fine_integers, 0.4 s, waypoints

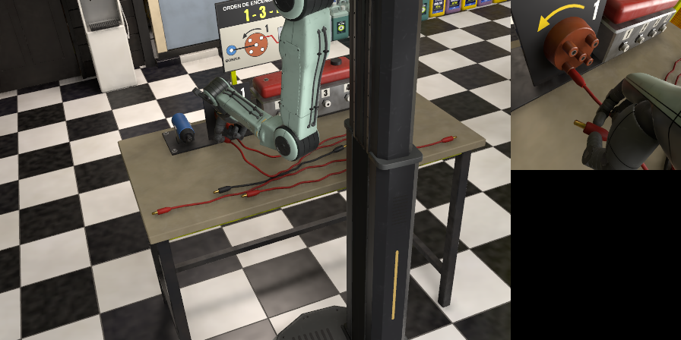R 240 -454 90, 33 -10 -94, -82 -52 -23, 3, tips 23 39 128, 25 69 131, 8 54 76, -13 51 68. Base. Camera 458 1224 1074, -15 -82 -55, -97 24 -9
24007,-45391,9044,-26274,14935,-5202,287,2275,3941,12831,2520,6916,13077,826,5360,7625,-1349,5135,6777,0,0,0

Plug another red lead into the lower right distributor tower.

15737,-49695,10179,-22563,20072,-4909,0,2310,4738,12512,2638,6052,12635,826,5362,7615,-1344,5049,6835,3,0,-6
